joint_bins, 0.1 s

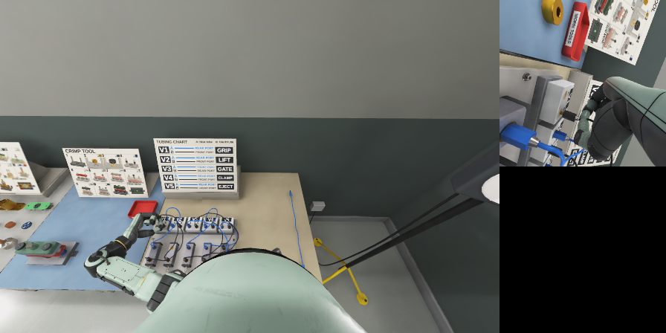R joints -72 29 54 -71 -91 24, 455 419 107, 45 -80 -41, 87 49 1, 0, tips 23 48 127, 26 62 130, 8 54 75, -13 51 67. Torso joints 705. Base. Head 0 49. Camera 108 0 903, 66 0 -75, 0 -100 0

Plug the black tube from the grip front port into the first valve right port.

128 128 127 128 128 129 0 128 128 128 128 128 128 128 128 128 128 128 128 128 128 128 128 128 128
